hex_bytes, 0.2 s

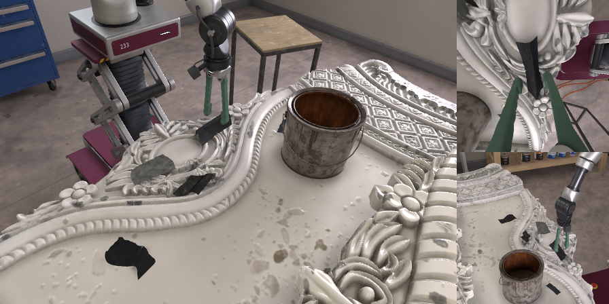R -17 573 792, 0 100 0, -79 0 61, 48. Camera 1370, 2 67 74, 100 -3 0

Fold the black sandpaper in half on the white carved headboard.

8507FC807800800800806
